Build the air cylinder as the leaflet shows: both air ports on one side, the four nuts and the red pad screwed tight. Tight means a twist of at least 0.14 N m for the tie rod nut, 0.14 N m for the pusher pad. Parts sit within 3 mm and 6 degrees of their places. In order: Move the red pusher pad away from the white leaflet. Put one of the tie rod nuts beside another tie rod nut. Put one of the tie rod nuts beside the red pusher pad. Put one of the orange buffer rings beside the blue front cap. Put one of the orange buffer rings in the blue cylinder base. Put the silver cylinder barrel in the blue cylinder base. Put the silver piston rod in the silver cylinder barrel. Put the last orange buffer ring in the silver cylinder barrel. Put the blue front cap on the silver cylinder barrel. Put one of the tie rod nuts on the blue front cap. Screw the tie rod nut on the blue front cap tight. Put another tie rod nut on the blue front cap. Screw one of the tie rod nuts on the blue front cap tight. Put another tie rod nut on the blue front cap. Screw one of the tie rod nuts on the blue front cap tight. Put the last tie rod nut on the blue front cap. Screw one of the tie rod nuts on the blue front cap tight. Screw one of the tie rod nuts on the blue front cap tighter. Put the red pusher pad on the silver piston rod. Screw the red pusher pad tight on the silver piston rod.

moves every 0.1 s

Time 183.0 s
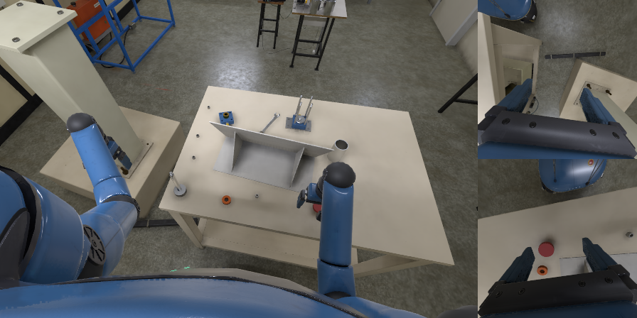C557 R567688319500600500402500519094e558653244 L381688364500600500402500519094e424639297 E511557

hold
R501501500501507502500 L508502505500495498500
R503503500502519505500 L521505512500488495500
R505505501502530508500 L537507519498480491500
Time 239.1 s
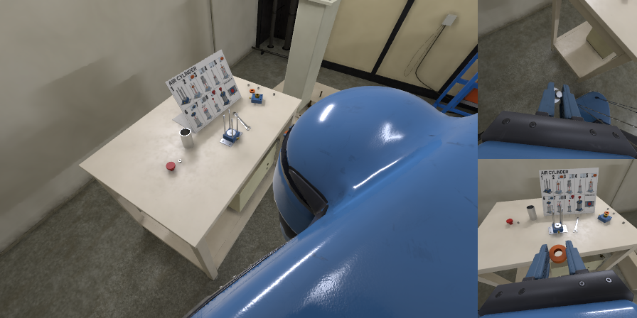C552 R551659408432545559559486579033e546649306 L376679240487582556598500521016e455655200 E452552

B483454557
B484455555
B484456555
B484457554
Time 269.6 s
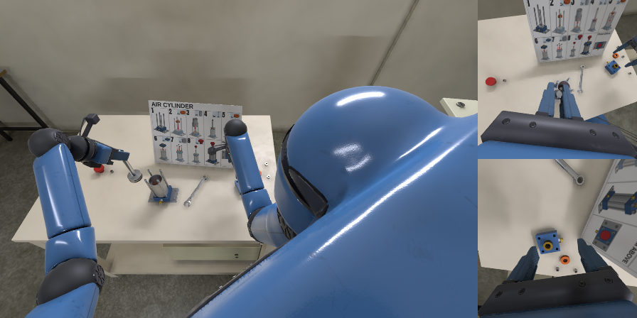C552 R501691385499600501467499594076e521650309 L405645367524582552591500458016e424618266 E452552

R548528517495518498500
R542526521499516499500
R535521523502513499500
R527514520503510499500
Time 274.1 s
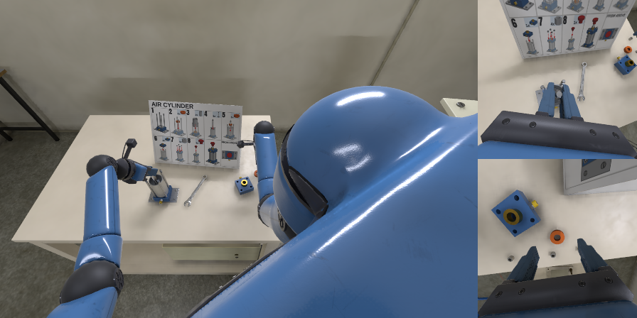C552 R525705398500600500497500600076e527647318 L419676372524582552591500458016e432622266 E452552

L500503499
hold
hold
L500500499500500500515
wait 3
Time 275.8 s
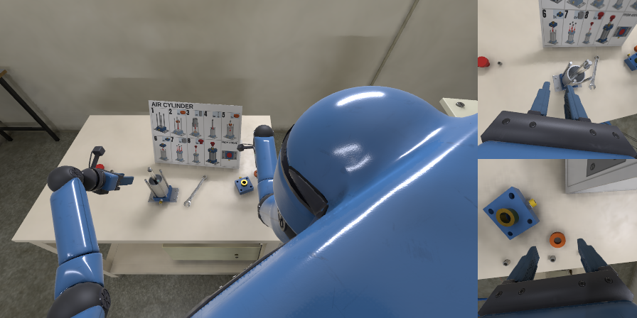C552 R525710398500600500496500600076e527647318 L396670359518582555595500469031e424628257 E452552

L443500476500490500500
L452499477500491501500
L465499481500493501500
L477499486499495500500
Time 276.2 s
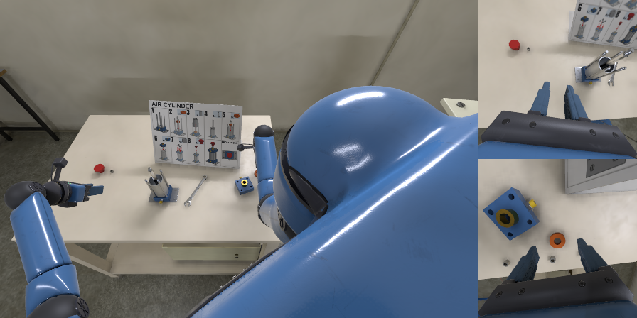C552 R525710398500600500496500600076e528647318 L375670349510582557598500482031e417628252 E452552

L489500493
L497500498
hold
hold
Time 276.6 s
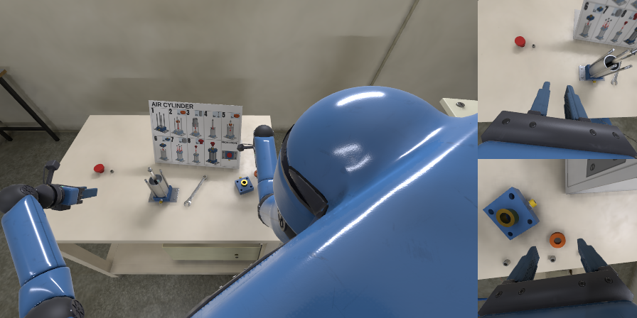C552 R525710398500600500496500600076e527647318 L372670347509582556599500484031e416628251 E452552

hold
hold
R499511501500500500484
R498522501
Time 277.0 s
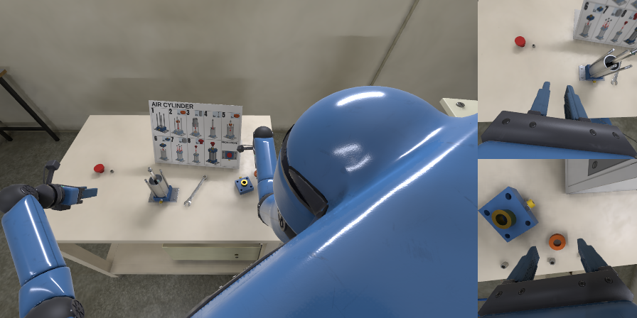C552 R525712398500600500496500600076e527647319 L372670347509582556599500484031e416628251 E452552

R498521501
R499515501
R499508500
hold
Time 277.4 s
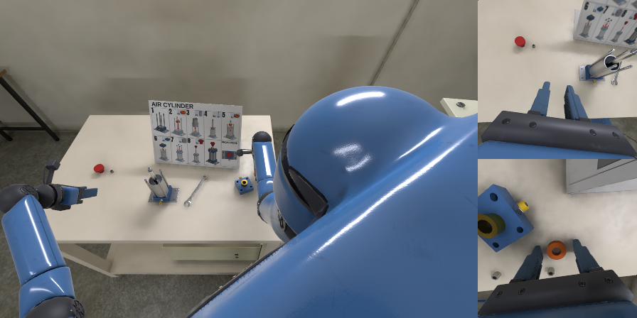C552 R524720399500600500496500600060e527646320 L372670347509582556599500484031e416628251 E452552

hold
hold
hold
hold
hold
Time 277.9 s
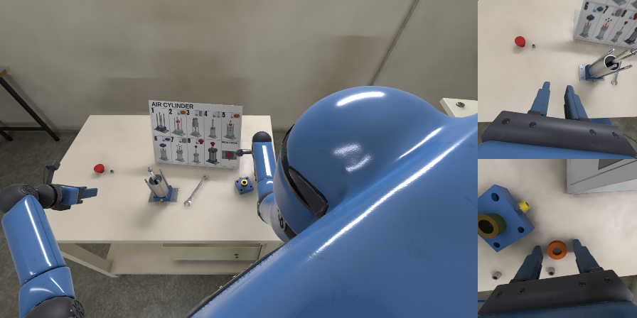C552 R524720399500600500496500600060e527646320 L372670347509582556599500484031e416628251 E452552

hold
R500500500
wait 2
R500500500500499500460
R500500500500499500460
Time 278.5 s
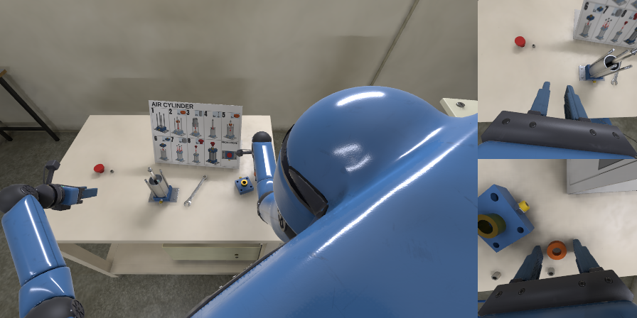C552 R524720399500600500496500600060e527646320 L372670347509582556599500484031e416628251 E452552

R500500500500500500460
hold
R500499500500500500460
R500499499500500500462
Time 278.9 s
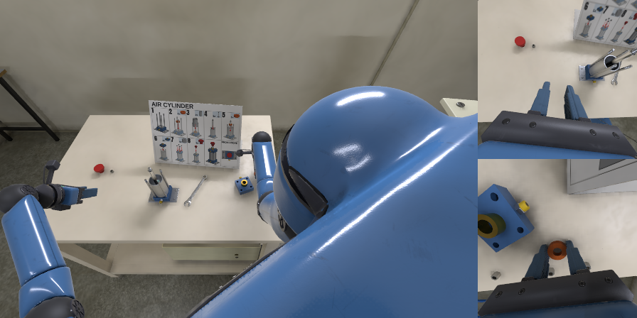C552 R524720399500600500496500600035e527646320 L372670347509582556599500484031e416628251 E452552

hold
R500500500
hold
hold
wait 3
